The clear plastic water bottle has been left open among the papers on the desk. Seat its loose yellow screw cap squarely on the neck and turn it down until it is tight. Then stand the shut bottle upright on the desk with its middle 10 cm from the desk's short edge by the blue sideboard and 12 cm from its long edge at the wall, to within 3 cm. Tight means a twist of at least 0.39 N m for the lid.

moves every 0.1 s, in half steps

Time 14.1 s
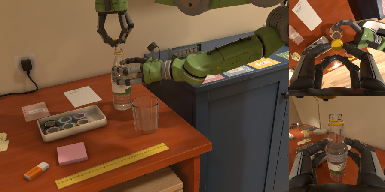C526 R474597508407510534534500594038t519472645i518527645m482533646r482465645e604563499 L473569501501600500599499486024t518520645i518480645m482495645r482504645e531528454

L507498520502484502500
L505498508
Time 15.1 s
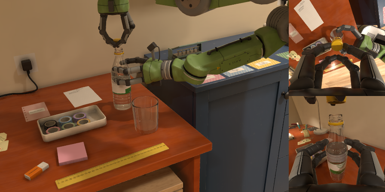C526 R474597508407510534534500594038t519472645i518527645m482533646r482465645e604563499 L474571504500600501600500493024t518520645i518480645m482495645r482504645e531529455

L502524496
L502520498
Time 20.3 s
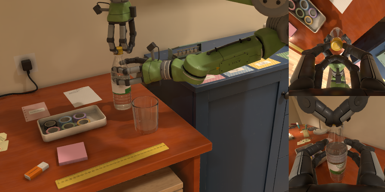C526 R474597508407511534535500594038t519472646i518526645m482533645r482465645e604564499 L478577506500600500539500592024t519519645i518480645m482495645r482504645e536519454

Ri502459480m502457481r502545482
Rt499529488i502459480m502457481r502545482
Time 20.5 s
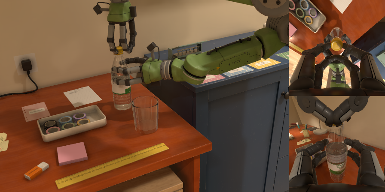C526 R474597508407511535535500594038t519472646i518526645m482533645r482465645e604564499 L478577506500600500538500592024t519519645i518480645m482495645r482504645e536519454

Ri502459480m502457481r502545482 L500500498500506500500
Ri502459480m502457481r502545482 L498500498500514500500
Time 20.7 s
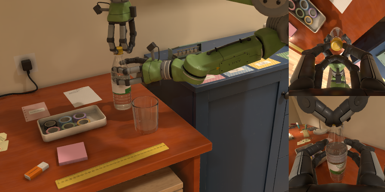C526 R474597508407511535535500594038t518472646i518526645m482533645r482465645e604564499 L478577506500600500540500592024t519519645i518479645m482495645r482504645e536519454

Ri502459480m502457481r502545482 L496500496500520500500
Ri502459480m502457481r502545482 L498500496500522500500
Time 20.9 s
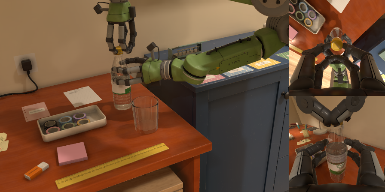C526 R474597508407511535535500594038t518472646i518526645m482533645r482465645e604564499 L478577506500600500544500590024t519519645i518479645m482495645r482504645e536519454

Ri502459480m502457481r502545482 L500500496500518500500
Ri502459480m502457481r502545482
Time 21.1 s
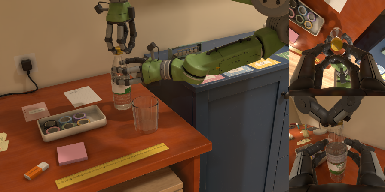C526 R474597508407511535535500594038t518472646i518526645m482533645r482465645e604564499 L478577505500600500552500586024t519519645i518479645m482495645r482504645e536519454

Ri502459480m502457481r502545482
Ri502459480m502457481r502545482
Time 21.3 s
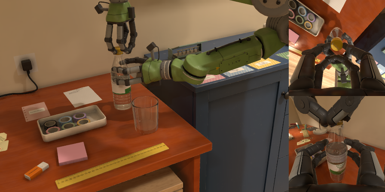C526 R474597508407511535535500594038t518472646i518526645m482533645r482465645e604564499 L478577505500600500552500585024t519519645i518480645m482495645r482504645e536519454

Ri502459480m502457481r502545482
Ri502459480m502457481r502545482 L498500498500504500500
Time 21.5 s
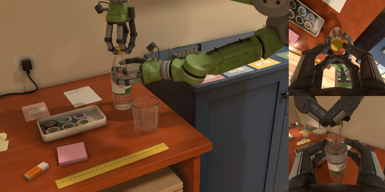C526 R474597508407511535535500594038t518472646i518526645m482533645r482465645e604564499 L478577505500600500552500585024t519519645i518480645m482495645r482504645e536519454

Ri502459480m502457481r502545482 L498500498500512500500
Ri502459480m502457481r502545482 L498500498500516500500i501542475
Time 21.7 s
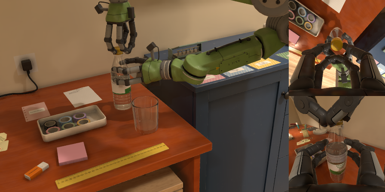C526 R474597508407511535535500594038t518472646i518526645m482533645r482465645e604564499 L478577505500600500555500583024t519519645i518480645m482495645r482504645e536518454

Ri502459480m502457481r502545482 L498500498500518500500i501542475
Ri502459480m502457481r502545482 L498500498500514500500i501542475
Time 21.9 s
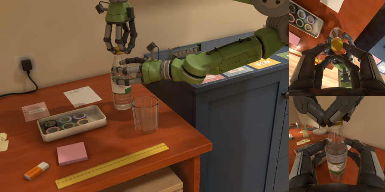C526 R474597508407511535535500594038t518472646i518526645m482533645r482465645e604564499 L478577505500600500558500581024t520519645i518479645m482495645r482504645e536518454

Ri502459480m502457481r502545482 L498500498i502542475
Ri502459481m502457481r502545482 L498500498500504500500i502542475
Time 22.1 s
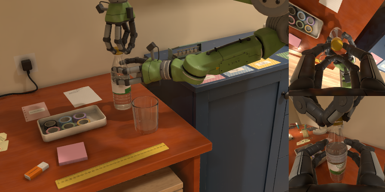C526 R474597508407511535535500594038t518472646i518526645m482533645r482465645e604564499 L478577505500600500561500579024t520519645i518479645m482495645r482504645e536518454

Ri502459481m502457481r502545482 Li502542475
Ri502459480m502457481r502545482 Li502542475
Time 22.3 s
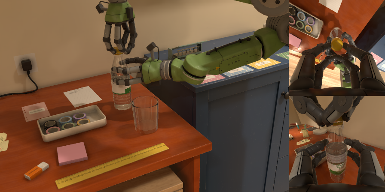C526 R474597508407511535535500594038t518472646i518526645m482533645r482465645e603564499 L477577505500600500562500578024t520519645i518479645m482495645r482504645e536518454

Ri502460480m502457481r502545482 L500500500500506500500i502542475
Ri502460481m502457481r502545482e504500502 L498500498500512500500i502543475e496508502
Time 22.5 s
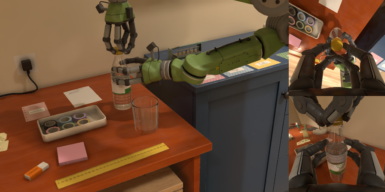C526 R474597508407511535535500594038t518472646i518526645m482533645r482465645e604564499 L477577505500600500563500578024t520519645i518479645m482495645r482504645e536518454

Ri502460481m502457481r502545482 L498500498500516500500i502543475
Ri502459481m502457481r502545482 L498500496500518500500i502543475
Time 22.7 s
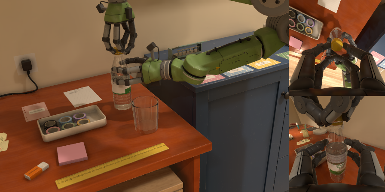C526 R474597508407511535535500594038t518472646i518526645m482533645r482465645e603564499 L477577505500600500566500575024t520519645i518479645m482495645r482504645e535519454

Ri502459481m502457481r502545482e504500502 L500500498500514500500t498471486i502543475e496506500
Ri502460481m502457481r502545482 L500500498500508500500i502543475
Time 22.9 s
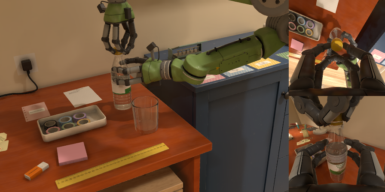C526 R474597508407511535535500594038t518472646i518526645m482533645r482465645e603563499 L477577505500600500570500571024t520519645i518480645m482495645r482504645e535519454

Ri502460481m502457481r502545482 Li503543475
Ri502460481m502457481r502545482 Li503543475
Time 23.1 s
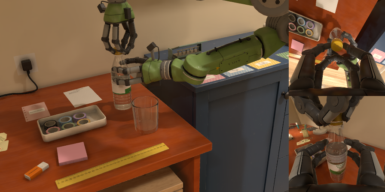C526 R474597508407511535536500593038t518472646i518526645m482533645r482465645e603563499 L477577505500600500571500570024t519519645i518480645m482495645r482504645e535520454

Ri502460481m502457481r502545482 Li503542475
Ri502460481m502457481r502545482 L500500498500506500500i503542475
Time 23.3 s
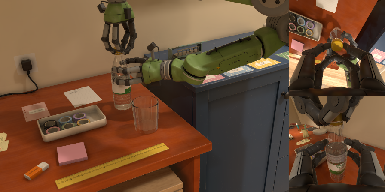C526 R474597508407511535536500593038t518472646i518526645m482533645r482465645e603563499 L477577505500600500571500570024t519519645i518480645m482495645r482504645e535520454

Ri502460481m502457481r502545482 L500500496500510500500i503542475
Ri502460481m502457481r502545482 L500500496500514500500i503542475
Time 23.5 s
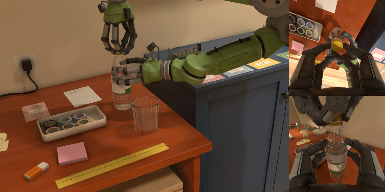C526 R474597508407511535536500593038t518472646i518526645m482533645r482465646e603563499 L477577504500600500573500568024t519520645i518480645m482495645r482504645e535520454

Ri502460481m502457481r502545482 L500500496500516500500i503542475
Ri502460481m502457481r502545482 L500500498500514500500i503542475
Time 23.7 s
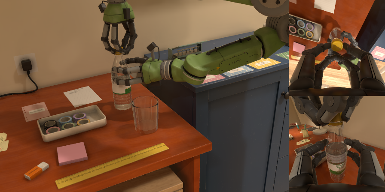C526 R474597508407511535536500593038t518472646i518526645m482533645r482465646e603563499 L477577504500600500575500566024t519520645i518480645m482495645r482504645e535519454

Ri502460481m502457481r502545482 L500500498i503542475
Ri502460481m502457481r502545482 Li503542475
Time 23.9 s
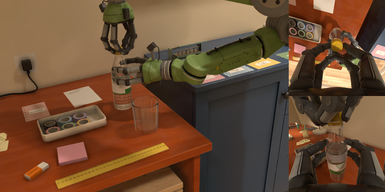C526 R474597508407511536536500593038t518472646i518526645m482532645r482465646e603563499 L477577504500600500578500563024t519519645i518480645m482495645r482504645e535519454

Ri502460481m502457481r502545482 Li503542475
Ri502460481m502457481r502545482 Li503542475
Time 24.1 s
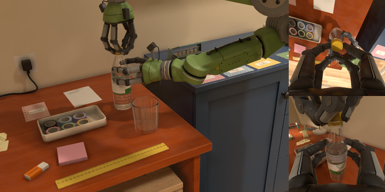C526 R474597508407511536536500593038t518471646i518526645m482532645r482465646e603563499 L477577504500600500578500563024t519520645i518480645m482495645r482504645e535519453

Ri502460481m502457481r502545482 Lt499485494i502524490m500522488r500478488
Ri502460481m502457481r502545482 Lt501500500i500501500m500501500r500499500
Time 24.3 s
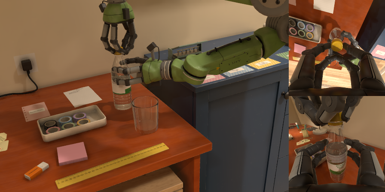C526 R474597508407511536536500593038t518472646i518526645m482532645r482465646e603563499 L477577504500600500578500563024t519520645i518480645m482495645r482505645e535519453

Ri502460481m502457481r502545482 Lt500501500i500499500m500499500r500501500
Ri502460481m502457481r502545482 Lt499501500i500499500
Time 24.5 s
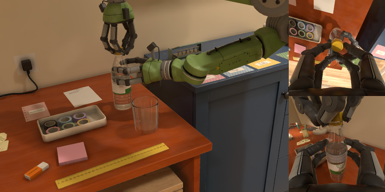C526 R474597508407511535535500593038t518472646i518526645m482533645r482465645e604563499 L477577504500600500578500563027t520522646i518479646m482494646r482506646e535519453

Ri502460481m502457481r502545482 Lt499501500i500499500m500499499r500501499
Ri502460481m502457481r502545482 Lt500502500i500498500m500498500r500502500
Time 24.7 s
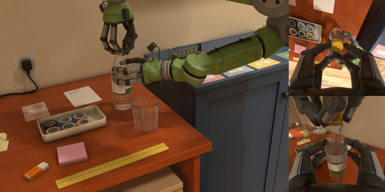C526 R474597508407511535535500594038t518472646i518526645m482533645r482465645e604563499 L477577504500600500578500562029t519523646i518477646m482493645r482507646e535519454

Ri502460481m502457481r502545482 Lt500509500i500491500m500487500r500513500
Ri502460481m502457481r502545482 Lt499516500i500485500m500476501r500524501
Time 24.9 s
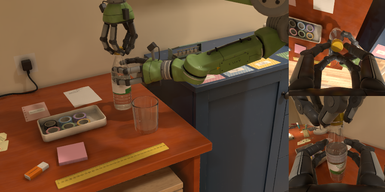C526 R474597508407510534535500594038t518472646i518526645m482533645r482465645e604563499 L477578504500600500578500562035t519526646i518475646m482489646r482510646e535519454

Ri502460481m502457481r502545482 Lt499514501i500486501m500475501r500525501
Ri502460481m502457481r502545482 Lt499507501i500492501
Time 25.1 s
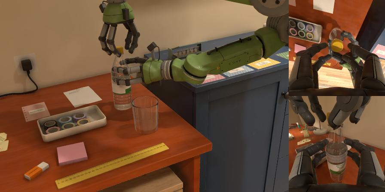C526 R474597508407510534534500594038t518472646i518526645m482533645r482465645e604563499 L477578504500600500578500562056t519537646i518465646m482473646r482527647e535519454

Ri502460481m502457481r502545482 Lt500500501i500499500
Ri502460481m502457481r502545482 Lt500497500r500504500
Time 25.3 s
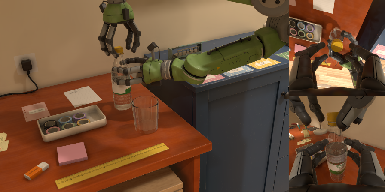C526 R474597508407510534534500594038t518472646i518526645m482533645r482465645e604563499 L477577504500600500578500562060t518538647i518462647m482466647r482534647e535519454

Ri502460481m502457481r502545482
Ri502460481m502457481r502545482 Li500501500m500499500
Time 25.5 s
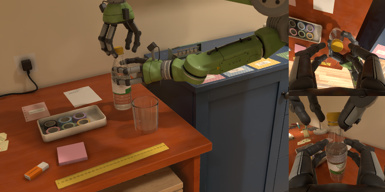C526 R474597508407510534534500594038t518472646i518526645m482533645r482465645e604563499 L477577504500600500578500562057t518536647i518463646m482465646r482536647e535519454

Ri502460481m502457481r502545482 L502492498
Ri502460481m502457481r502545482 L502482498
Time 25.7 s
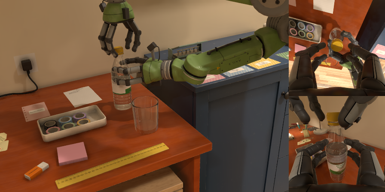C526 R474597508407510534534500594038t518472646i518526645m482533645r482465645e604563499 L477577504500600500578500562056t518536647i518464646m482464646r482536647e535519453

Ri502460481m502457481r502545482 L500464496
Ri502460481m502457481r502545482 L498446494
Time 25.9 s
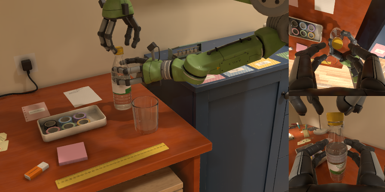C526 R474597508407510534534500594038t518472646i518526645m482533645r482465645e604563499 L476572504500600500578500562056t518536647i518464646m482464646r482536647e535517453

R504500500i502460481m502457481r502545482 L491442483
R504490502i502460481m502457481r502545482 L479452465e485478487
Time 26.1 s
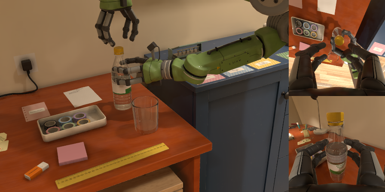C526 R474597508407511534534500594038t518472646i518526645m482532645r482465645e604563499 L475566502500600501578500562056t518536647i518464646m482464646r482536647e534514453

R501480510500502500500i502460481m502457481r502545482 L468468448e478494480
R495468520500504502500i502460481m502457481r502545482 L461484439
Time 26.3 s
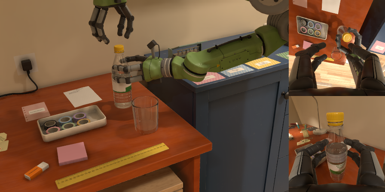C526 R474595510407511535535500594038t518472646i518526645m482533645r482465645e605562499 L471564496500600501578500562056t518536647i518464646m482464646r482536647e533513451

R491468537500504502500i502460481m502457481r502545482 L461496437
R486476553500504500500i502460481m502457481r502545482 L461498439
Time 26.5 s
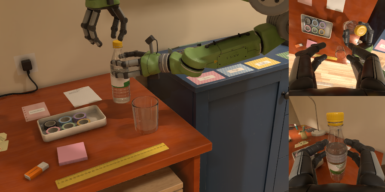C526 R473593513407511536536500593038t518472646i518526645m482533645r482465645e604561500 L467564491500600501578499562056t518536647i518464646m482464646r482536647e531513448

R485484567500506500500i502460481m502457481r502545482 L466498446
R482490576500508502500i502460481m502457481r502545482 L473500454
